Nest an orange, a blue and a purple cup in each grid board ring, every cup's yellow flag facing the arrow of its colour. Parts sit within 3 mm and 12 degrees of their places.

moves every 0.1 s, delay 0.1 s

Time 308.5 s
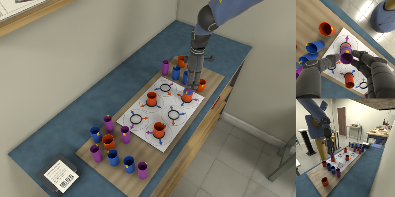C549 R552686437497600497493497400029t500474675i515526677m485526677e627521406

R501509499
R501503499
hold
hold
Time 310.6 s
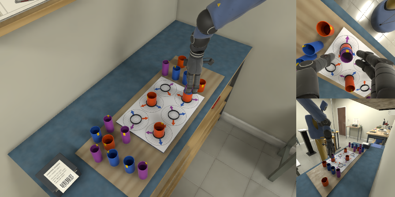C549 R552688437497600497494497400061t500457677i515541678m485541677e626522407

R520476517500502500500
R531488528501504499500
R536504533501506499500
R533515532501507499500
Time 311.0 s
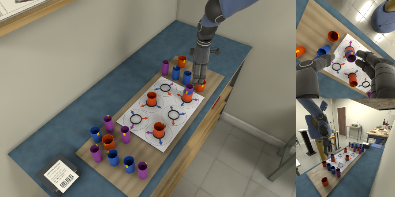C549 R560679444498600498491498400061t500457677i515541678m485541677e633516402

R525522523501507499500e496516513
R517523514502507498500e492516514
R509520506502506498500e493517514
R503514501501505499500e494515512
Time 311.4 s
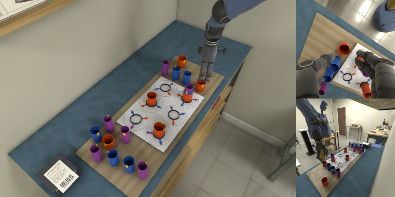C549 R572688455499600499480499402061t500457677i515541678m485541677e634521405

R502507500
R501501499
R501499499501500500500
hold
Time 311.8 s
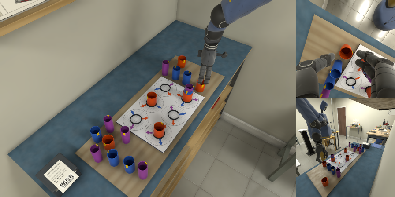C549 R573692456500600499476500403061t500457677i515541678m485541677e633524408

hold
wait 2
R500498498
hold
R500498499
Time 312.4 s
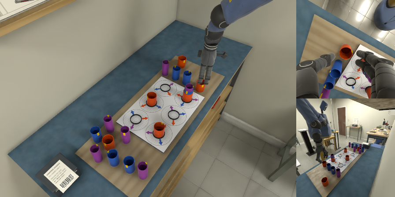C549 R572692455500600500476500403061t500457677i515541678m485541677e633523408

hold
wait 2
R500505499
R500513499
R500519500
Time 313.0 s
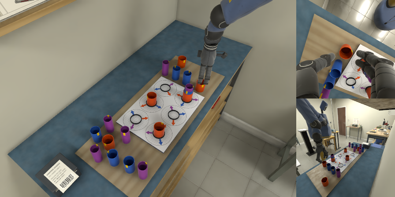C549 R572693455500600500476500403061t500457677i515541678m485541677e633524408

R500521500
R500517499
R501510499
R501503498
